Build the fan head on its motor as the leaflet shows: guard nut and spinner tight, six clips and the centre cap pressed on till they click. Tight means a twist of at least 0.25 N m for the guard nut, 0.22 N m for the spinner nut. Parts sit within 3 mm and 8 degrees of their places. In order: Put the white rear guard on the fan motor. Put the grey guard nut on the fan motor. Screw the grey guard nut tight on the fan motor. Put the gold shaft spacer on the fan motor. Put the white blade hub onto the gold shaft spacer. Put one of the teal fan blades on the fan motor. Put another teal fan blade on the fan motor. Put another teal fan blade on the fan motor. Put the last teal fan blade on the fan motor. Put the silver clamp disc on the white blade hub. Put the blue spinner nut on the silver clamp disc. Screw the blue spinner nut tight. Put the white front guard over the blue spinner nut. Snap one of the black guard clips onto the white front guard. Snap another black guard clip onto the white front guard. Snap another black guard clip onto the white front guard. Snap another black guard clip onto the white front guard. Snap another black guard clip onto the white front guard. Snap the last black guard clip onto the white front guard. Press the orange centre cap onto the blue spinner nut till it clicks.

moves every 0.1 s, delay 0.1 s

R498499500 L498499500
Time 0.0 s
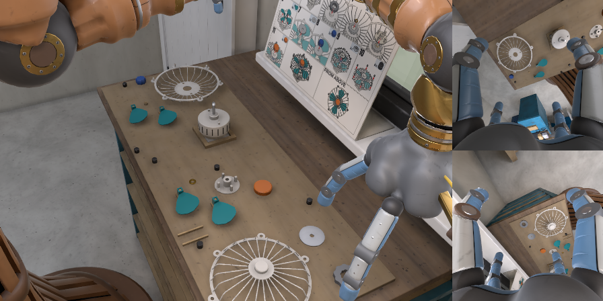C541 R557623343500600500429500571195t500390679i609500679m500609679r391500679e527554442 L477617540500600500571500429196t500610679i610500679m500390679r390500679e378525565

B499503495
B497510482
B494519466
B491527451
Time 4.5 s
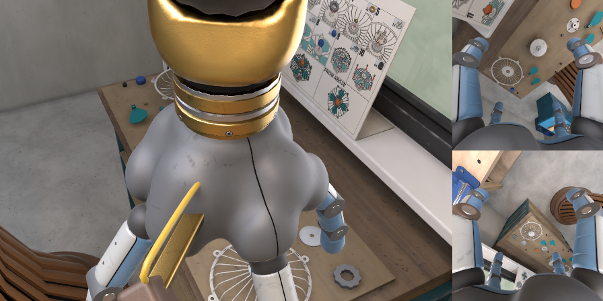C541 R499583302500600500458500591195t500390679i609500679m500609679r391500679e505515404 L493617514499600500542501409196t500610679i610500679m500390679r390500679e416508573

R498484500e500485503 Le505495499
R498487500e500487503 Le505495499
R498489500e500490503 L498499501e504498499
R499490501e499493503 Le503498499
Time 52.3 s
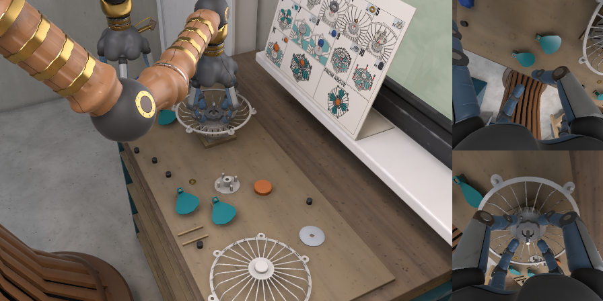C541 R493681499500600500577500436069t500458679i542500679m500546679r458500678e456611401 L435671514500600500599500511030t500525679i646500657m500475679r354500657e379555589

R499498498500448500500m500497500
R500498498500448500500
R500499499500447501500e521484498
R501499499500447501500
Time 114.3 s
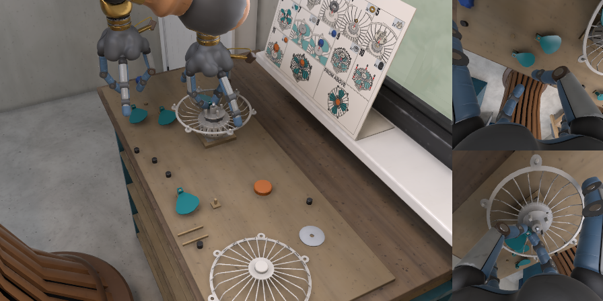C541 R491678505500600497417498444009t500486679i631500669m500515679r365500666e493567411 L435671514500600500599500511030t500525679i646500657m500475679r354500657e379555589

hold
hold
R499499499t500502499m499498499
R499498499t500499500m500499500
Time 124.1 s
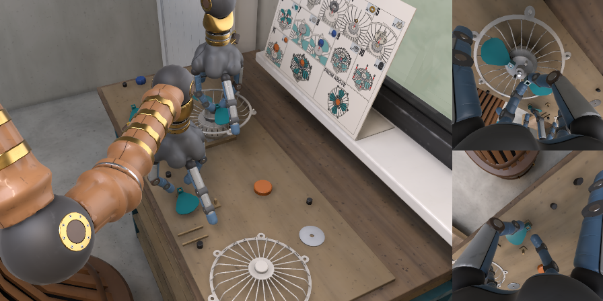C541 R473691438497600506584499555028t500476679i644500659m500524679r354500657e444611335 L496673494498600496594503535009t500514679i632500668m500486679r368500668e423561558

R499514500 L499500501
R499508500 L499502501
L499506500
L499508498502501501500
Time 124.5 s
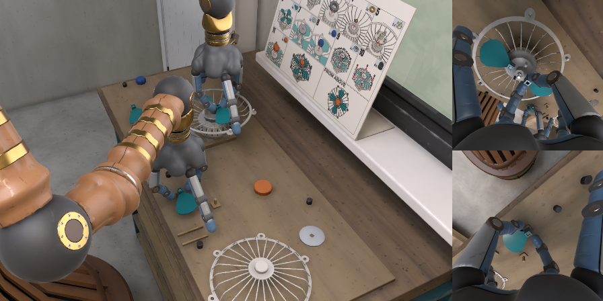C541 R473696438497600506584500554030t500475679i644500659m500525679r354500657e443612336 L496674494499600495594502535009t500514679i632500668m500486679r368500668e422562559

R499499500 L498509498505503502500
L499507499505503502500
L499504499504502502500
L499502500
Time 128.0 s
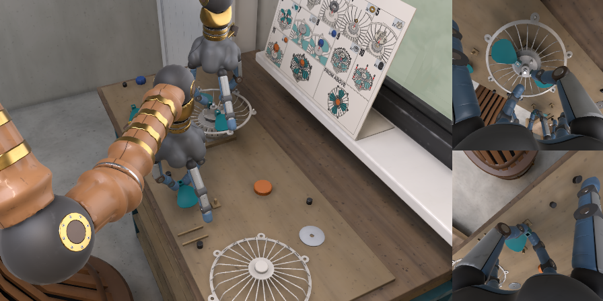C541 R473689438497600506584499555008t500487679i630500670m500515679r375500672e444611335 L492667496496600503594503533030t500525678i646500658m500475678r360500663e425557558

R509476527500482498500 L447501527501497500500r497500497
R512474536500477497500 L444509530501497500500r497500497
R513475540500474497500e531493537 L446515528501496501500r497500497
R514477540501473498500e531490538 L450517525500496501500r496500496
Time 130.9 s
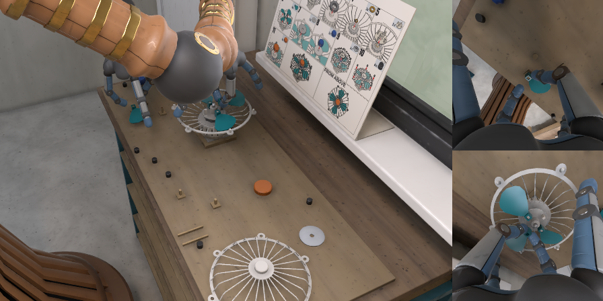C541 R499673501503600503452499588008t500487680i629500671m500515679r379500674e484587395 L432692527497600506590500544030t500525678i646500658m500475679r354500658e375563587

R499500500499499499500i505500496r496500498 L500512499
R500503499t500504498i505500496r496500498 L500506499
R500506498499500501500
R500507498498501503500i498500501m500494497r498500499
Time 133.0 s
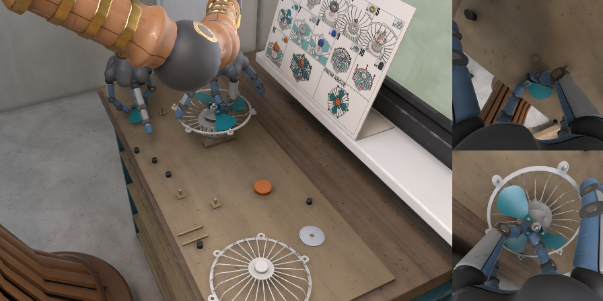C541 R499677501497600498452501588010t500486680i629500670m500516679r372500670e484586402 L432697527497600506590500544023t500521678i646500658m500478679r354500658e376566585

R500498498t500497500m500503500 Lt500496500m500505500
R499492498t500493499i506500496m500506500r494500496 Lt500496500m500505500
R497484497i511500492m500504500r489500492 L499498499t500496500m500505500
R490480494i513500490r488500491 L499492499t500496500m500505500
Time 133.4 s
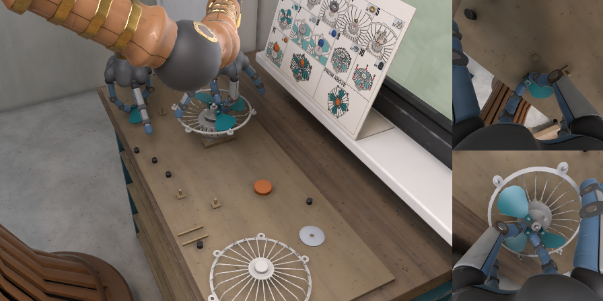C541 R499676501497600498452501588017t500482680i630500670m500519679r371500670e484586401 L432696527497600506590500544013t500516679i646500658m500484679r354500658e376566585

R485480491t500499500i511500491r490500493 L499486499t500501500m500506500
R491486494500500501500i507500494r494500495 L499485498t500498499m500503498
R499492499i504500496r495500496 L500487497t500495497i497500503m500508495r504500503
R502496501i503500498r497500497 L500492497t500492496i493500506r507500506
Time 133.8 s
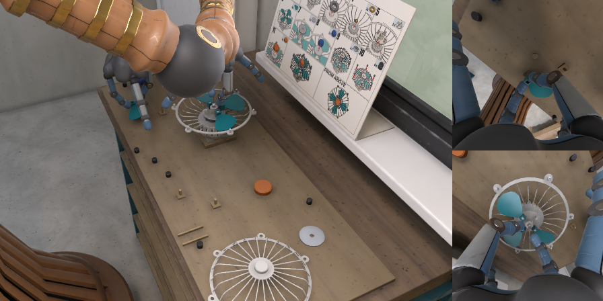C541 R495669499497600498452500588023t500478679i643500660m500521679r358500660e485586397 L432692526497600506590500544010t500517680i646500658m500487680r354500658e376564586

Rr497500498 Lm500508496r508500506
Li492500506r508500506
Lt500494497i492500506r508500506
Rt500499500m500501500 Li492500506r508500505
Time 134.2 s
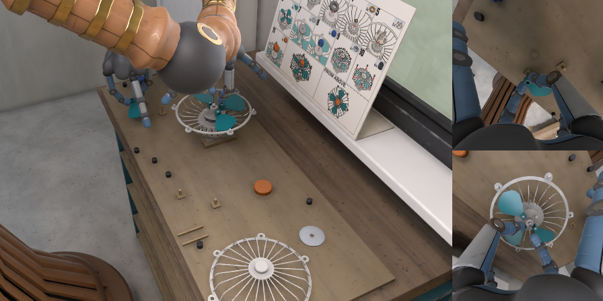C541 R496668500496600498452500588023t500478679i647500657m500521679r354500657e485585398 L432690526497600506590500544008t500515679i639500664m500487679r362500664e376563587

Rt500487504m500513504 Li492500505m500508495r508500505
Rt500459509m500542509 Li493500504r508500505
Rt500439507m500566506 Li495500503r507500504
Rt500432498m500569499 Li494500503m500508496r507500504
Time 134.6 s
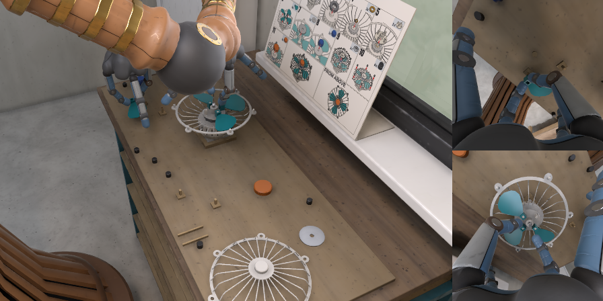C541 R495668500496600498452500588036t500471681i646500657m500527681r354500658e485585398 L432690526497600506590500544008t500515679i630500670m500487679r371500669e376563587

Rt500452492m500554491 Li494500503
Rt500470491
hold
hold
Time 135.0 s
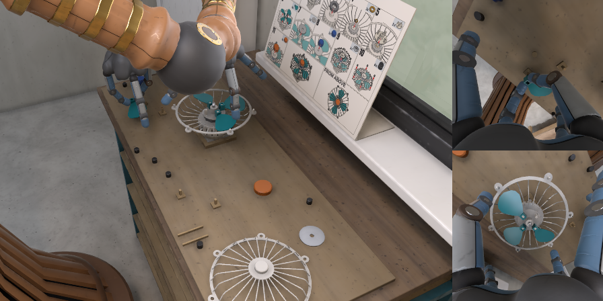C541 R495668500496600498452500588191t500395681i646500657m500605681r354500658e485585398 L432690526497600506590500544008t500514679i622500674m500487679r378500674e376563587

hold
Rt500499500
Rt500501500
R501499497500501500500t500506500m500496500 L501497498500502501500
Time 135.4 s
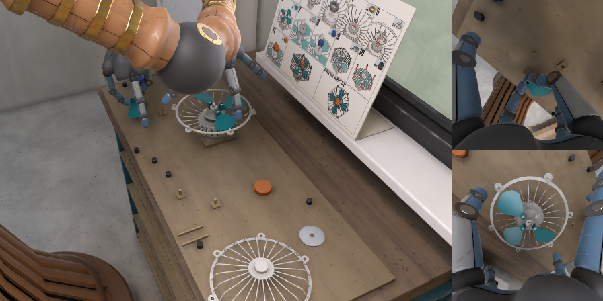C541 R495668500496600498452500588195t500388678i646500657m500610678r354500658e485585398 L432690526497600506590500544008t500514679i622500674m500487679r378500674e376563587

R506498488500505500500t500512500m500491500e502498493 L506489495500507501500
R512497477500510499500t500513500m500487500e503501482 L513480491499514501500
R520498464500517499500t500510500m500488500e501506470 L526475484498524502500
R524501455499523499500t500507500m500488500e497510464 L539473477498532502500
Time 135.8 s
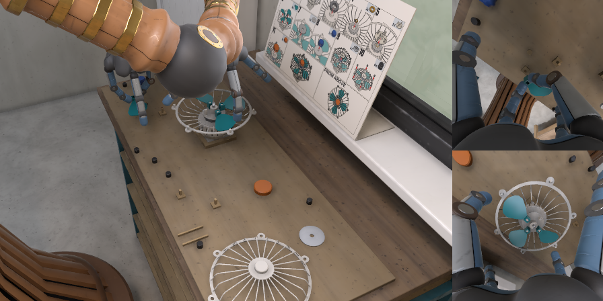C541 R497667497496600498457501590186t500397679i646500657m500603679r354500658e486585393 L434687525496600506593501536008t500514679i622500674m500487679r378500674e381558587

R527503450499528499500t500505500m500488500e493512462 L546475475497536502500
R527506449499530499500t500505500m500488500e490514462 L548478475496538503500
R527508450499531499500t500506500m500488500e488514465 L548482474496539502500
R526510452499532499500t500508500m500488500e486514469 L548485474496540501500
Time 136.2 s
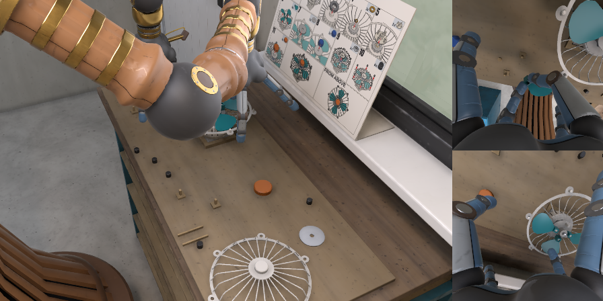C541 R510669474497600499499501600159t500408679i646500657m500586679r354500658e483591375 L453676514495600503598506480008t500514679i622500674m500487679r378500674e405546580

R527511452499533499500t500508500m500488500e484513472 L549488475496540501500
R528512451499534499500t500508500m500488500e484512476 L549490477496538501500
R528514451499534499500t500508500m500488500e484512479 L545494479496533500500
R527516452499533499500t500508500m500488500e484512482 L538499481497528500500
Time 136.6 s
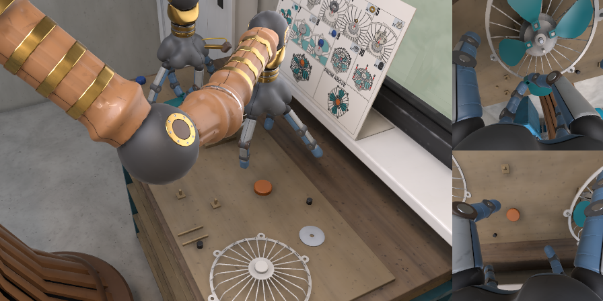C541 R522674453498600499548502588135t500417679i646500657m500572679r354500658e475598361 L475670503493600501569505428008t500514679i622500674m500487679r378500674e424539566

R527516454499532498500t500509500m500488500e485510486 L523505487498519499500
R526516455499532498500t500509500m500488500e486508489 L510508494499511499500
R525517454499531499500t500510500m500488500e488507491 L502506499
R525519454499530499500t500512500m500488500e491505493 L499502501
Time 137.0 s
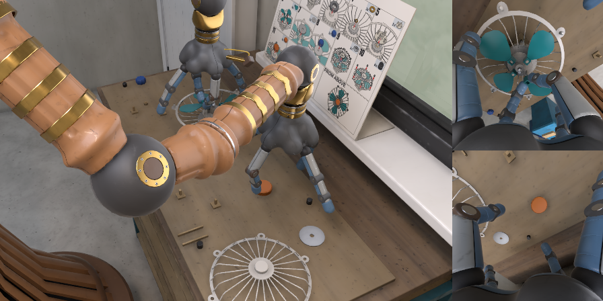C541 R534681432498600500585502553111t500428679i646500657m500559679r354500658e467603353 L487672496493600500543503410008t500514679i622500674m500487679r378500674e432541558

R524520457500527498500t500512500m500488497e494503495 L498500501499500499500
R523518461500522498500t500512500m500488492
R518515469499516499500t500512500m500491491
R511511480499510499500t500512500
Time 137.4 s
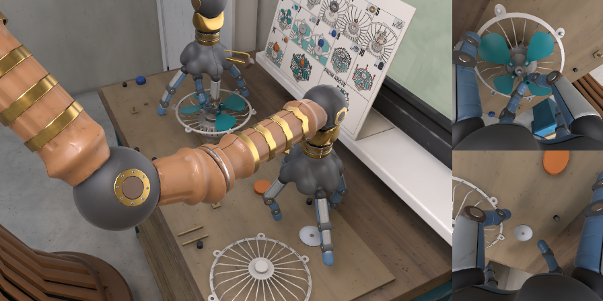C541 R545690412499600500599501514082t500442679i646500658m500544676r354500658e463605350 L487673496494600499542502409008t500514679i622500674m500487679r378500674e431542558

R504505491500505499500t500512495
R500501498500501499500t500509493
Rt500502500i499500501m500496498r502500502
Rt500501498i499500500m499500500r500500499
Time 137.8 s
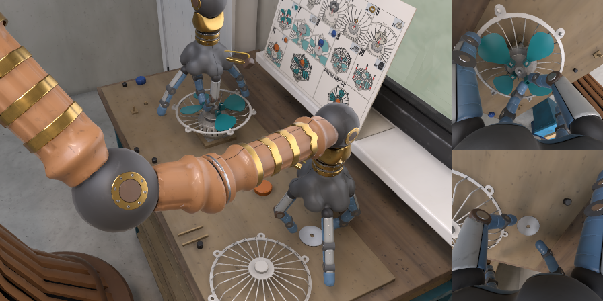C541 R549694406499600500600501503062t500457675i646500658m500539669r354500658e463605350 L487673496494600499542502409008t500514679i622500674m500487679r378500674e431542558

R498498501t500502499m500499500
Rt500506495i499500501m500497499r502500501
Rt500501498i503500497m500501501r497500497 L498499501
Rt500500499m500499500 L498499502
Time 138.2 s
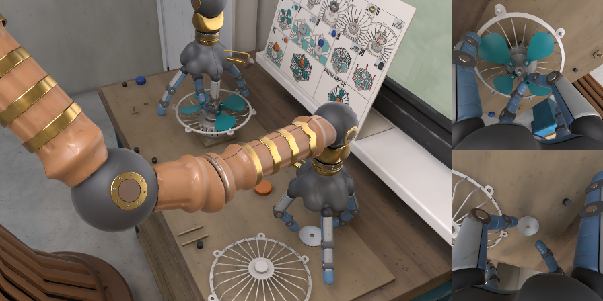C541 R549694407500600500600500504057t500460673i641500662m500537669r359500662e462605350 L487673496494600499542502409008t500514679i622500674m500487679r378500674e431542558

Rt500500498i504500496m500503501r492500493
Ri505500496r495500496
Rr495500496
Rr499500499
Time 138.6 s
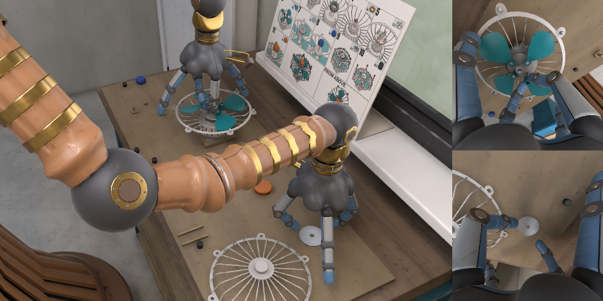C541 R549694407500600500600500504057t500461670i642500661m500538669r355500659e462605350 L487673497494600499542502409008t500514679i622500674m500487679r378500674e431542558

R499504500i501500499 L499500500
R499513499r499500499 L499500499500499500500t500496498i501500500m500508496r499500500
R499517499 L500500498500498501500i502500499r498500499
R499515500 Li503500499m500507496r497500499
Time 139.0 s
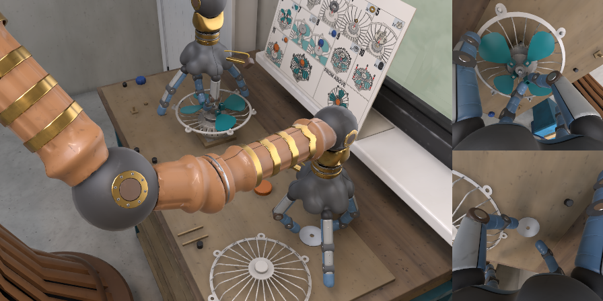C541 R549697406499600500600501504058t500462670i646500657m500539669r356500659e462606351 L487673497494600499543502410008t500515679i622500674m500487679r378500674e431542558

R499509500 L499501500i503500498r497500498
L499504500i503500498r497500498
L499506500500500498500r498500498
L499507501502501496500
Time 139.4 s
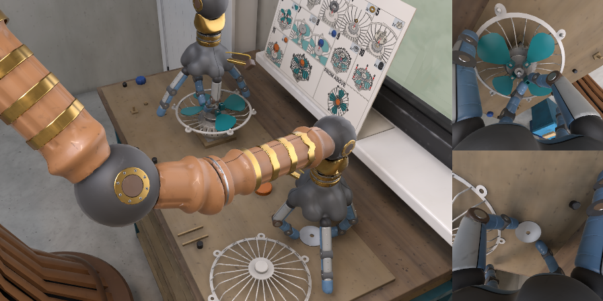C541 R549701406499600500600501504057t500462669i646500657m500539669r356500659e463606352 L488674496493600499544502410008t500515679i625500672m500487679r375500672e432543557

R499501500 L498506500503501495500i502500499m500506497r498500499
L498504499502501495500
L498503500502501495500
Rt500499501m500500501 L498502501502500496500
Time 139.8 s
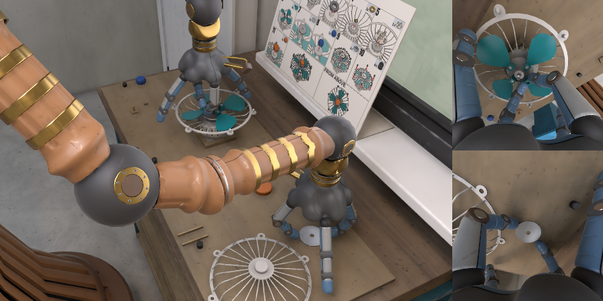C541 R549701406499600500600501504057t500462669i646500657m500539669r356500659e463606352 L488677496499600502543502410008t500515679i628500671m500487679r372500671e432544557

L499501500501500497500
L499500500i501500500r499500500
hold
Rm500500501
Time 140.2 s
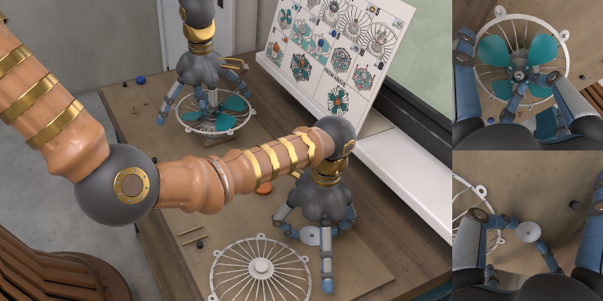C541 R549701406499600500600501504057t500462669i646500657m500539669r356500659e463606352 L488678496503600504543502410008t500515679i628500671m500487679r372500670e432543557

hold
R498503500t500505496m500494494 Lt500498499m500503498
R498506501t500511494m500489494 Lt500499500m500501500
R499508501t500504498i499500501m500497499r499500499 L499499501t500501500m500499500
R500506501t500502499i494500505m500497500r503500502 Lt500502500m500498500
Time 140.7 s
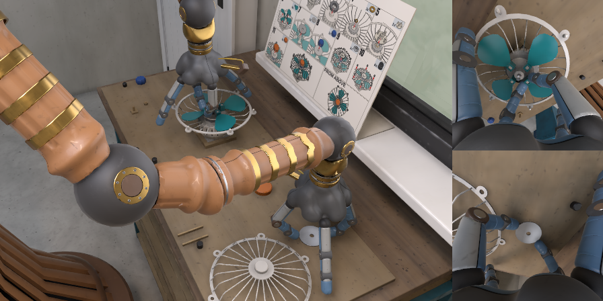C541 R548702406499600500600501504049t500465666i646500657m500534665r356500659e463606353 L488678496503600504543502410009t500515679i629500671m500486679r371500670e432543557

R500506500i493500506r507500505 Lt500503499m500498499
Ri492500506r508500506 Lt500503500m500497500
Ri492500506r504500503 L499495500t500505500i507500495m500493500r493500495
Ri492500506r502500502 L499487499i512500491r488500492
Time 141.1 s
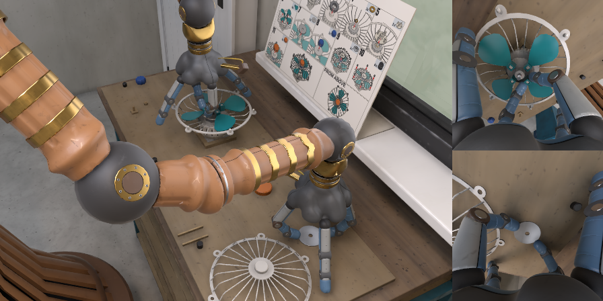C541 R549702406499600500600501504048t500464665i640500663m500532665r365500667e463606353 L487678497504600504543502410014t500518679i629500671m500484679r371500670e431543557

Ri492500505 L500480499i513500490r487500490
Ri492500505r502500501 L499477499i510500492r490500492
R498503500 L500481500i507500495r494500495
R498500501i492500505r503500502 L500491500r496500497
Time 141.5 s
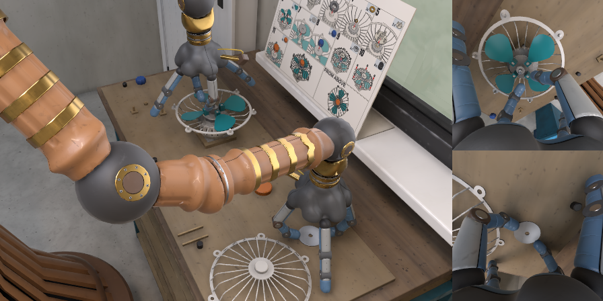C541 R549702407499600500600501504049t500464665i634500667m500532665r365500667e463606353 L487670496504600504543502410024t500522679i641500661m500478679r359500661e431538559

R499495501i492500505r507500504e503497498 L499498500i502500498r498500498
R499489500i492500505r507500505 Lr499500499
R499483499t500503498i492500505m500497497r506500504 Li502500498
R498481501i494500503r506500503 Li504500496r496500496
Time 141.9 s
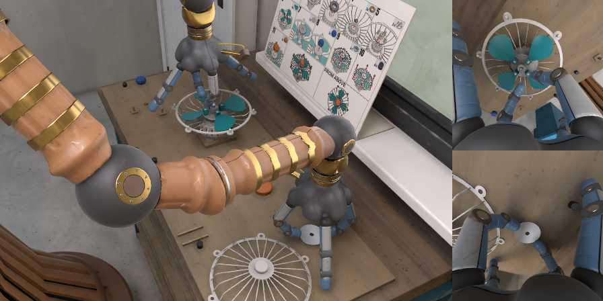C541 R549700407500600500600500504048t500466666i627500671m500533666r370500670e463606352 L488668496503600504543502410024t500522679i643500660m500478679r357500660e431537560

R498485500m500496497r502500501 Lr496500496
Rm501496497r502500501
R499498501r504500502
R499499501r503500502 Lr496500496
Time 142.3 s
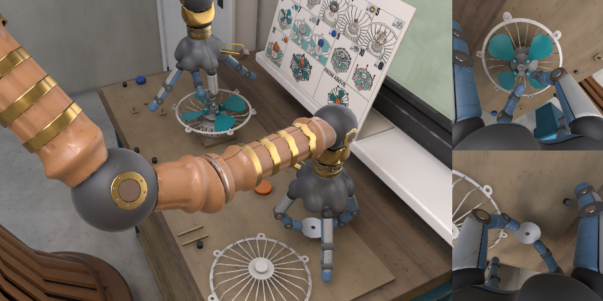C541 R549695407500600500600500504048t500466665i621500674m499533665r374500672e462605350 L487668496503600504543502410024t500522679i643500660m500478679r357500660e431536560

hold
Rt500503498r502500501 Lr497500497
Rr501500500
R497498502
Rr501500500
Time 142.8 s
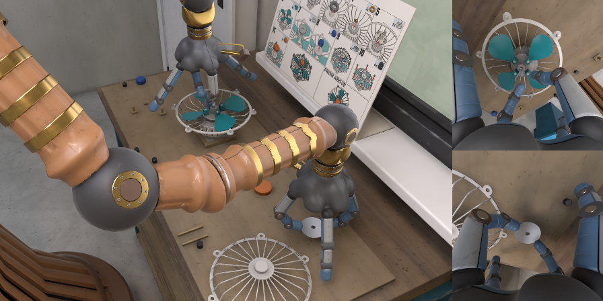C541 R549695407500600500600500504048t500466665i621500674m500533665r379500675e463605350 L488668496503600504543502410024t500522679i643500660m500478679r357500661e431537560

Lr497500497
hold
hold
Lt500502501i503500497m500498501r497500498
Lt500520506i496500503m500480506r504500503
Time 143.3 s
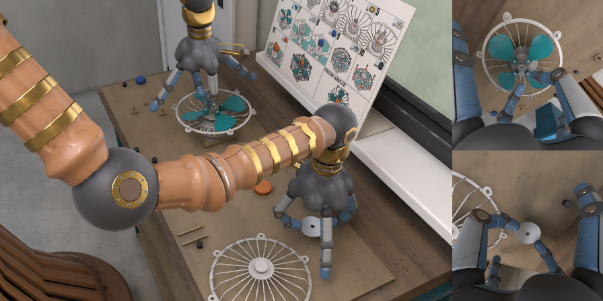C541 R549695407500600500600500504048t500466665i621500674m500533665r380500675e462606350 L488668496503600504543502410025t500522679i643500660m500478679r359500662e431537559

Lt500546508i483500511m500449508r516500510
Lt500572502i473500516m500430503r528500516
Lt500559497m500432495r527500514
Lt500543492m500454491
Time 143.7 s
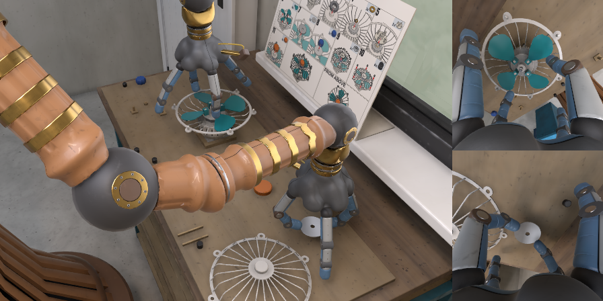C541 R549695407500600500600500504048t500466665i621500674m500533665r380500675e462606350 L488668496503600504543502410136t500579687i622500675m500424687r377500673e431537559

Lt500522494i492500502r509500504
hold
Lt500505498
hold
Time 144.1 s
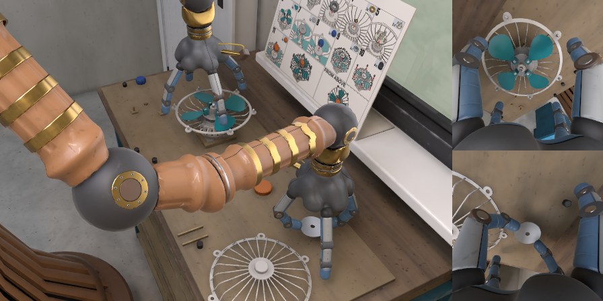C541 R549695407500600500600500504048t500466665i621500674m500533665r380500675e463606350 L488668496503600504543502410196t500611679i610500679m500391679r390500679e431537559

R497496504 L497499503t500491500i495500500m500504500r504500500
R492489511500501500500 L493498509500498500500t500487500i490500500m500510500r510500500
R486481521500502500500 L488498515500496500500t500488500i489500500m500512500r511500500
R478475532499503500500e500502507 L483499518499495500500t500492500i489500500m500511500r511500500
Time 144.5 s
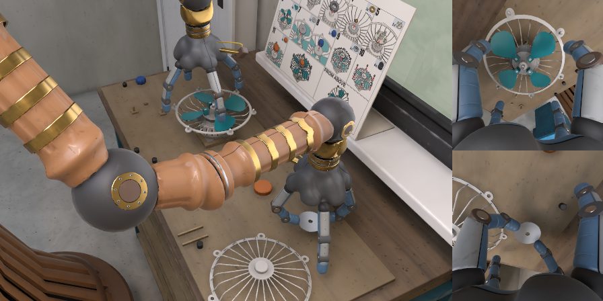C541 R547692410499600500600501503048t500466665i621500674m500533665r380500675e462606351 L486667499503600504545502411184t500601679i603500679m500397679r397500679e430536561

R473473541499504500500e502502511 L481501521499495500500t500495500i489500500m500511500r510500500
R470473545499505500500e502503517 L478502525500493500500t500495500i489500500m500511500r510500500
R469475548500506500500e502503521 L476504528500492500500t500495500i489500500m500511500r510500500
R468479550500506501500e504502524 L475506529499491500500t500494500i489500500m500511500r510500500
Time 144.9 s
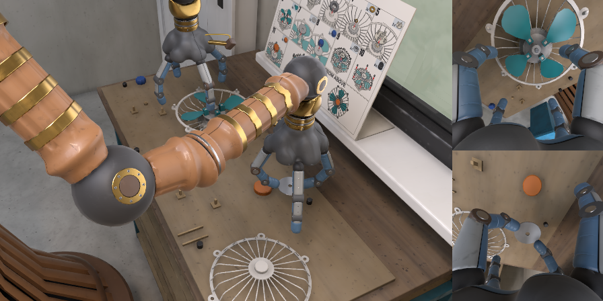C541 R535680429500600499600500496048t500466665i621500674m500533665r380500675e461608354 L478668509503600504553501415162t500593679i589500679m500411679r410500679e423535569

R468481550500506501500e505501527 L475507530499491501500t500493500i489500500m500511500r511500500
R467483549500506500500e505501528 L476507530499490501500t500492500i489500500m500511500r511500500
R467485549500506500500e505500529 L476509530499490500500t500491500i489500500m500511500r511500500
R466487550500506501500e505500532 L476510529499490500500t500491500i489500500m500511500r511500500
